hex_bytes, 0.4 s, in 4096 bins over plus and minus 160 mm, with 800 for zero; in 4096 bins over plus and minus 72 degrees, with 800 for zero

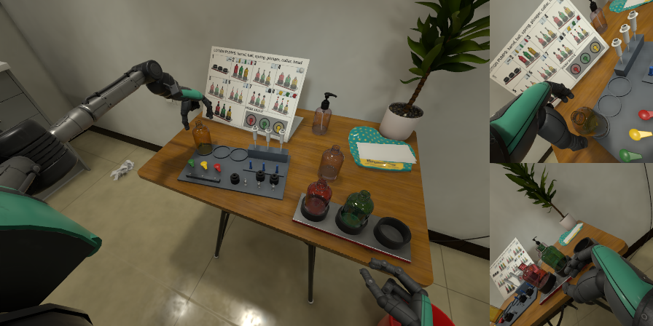R 236 486 159, -51 14 85, 86 0 51, 15, tips 15 32 124, 23 61 125, 6 62 125, -10 40 66, -22 39 60. L -182 412 628, 1 100 0, -71 1 -70, 78, tips 15 0 125, 24 -93 125, 6 -93 125, -10 -40 66, -22 -40 59. Base. Head 27 39. Camera 1304, -4 71 71, 100 5 0

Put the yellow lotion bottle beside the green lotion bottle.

800800800800800800D7F8008008008008008008008008008008008008008008007FB80C9F78008008002EF800800800800800800800800800800800800800800800800800800800800
